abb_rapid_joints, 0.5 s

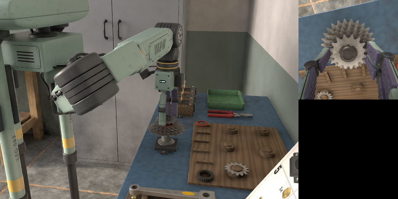R joints 55 109 -63 135 -58 95 -92, 502 96 97, 0 0 -100, 5 100 0, 66. Torso joints 572. Base. Camera 733 -738 459, -31 89 -34, 95 32 0
MoveAbsJ [55.1,108.9,-62.7,134.5,-57.6,94.9,-92.0], vmax, fine, tool0;
g_MoveTo 66.5;
Set_torso [572.2];
Set_base [0.0,0.0,0.0];

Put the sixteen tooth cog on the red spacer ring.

MoveAbsJ [55.1,108.5,-63.5,135.1,-58.4,94.4,-91.9], vmax, fine, tool0;
g_MoveTo 56.5;
Set_base [-0.1,-0.1,0.0];
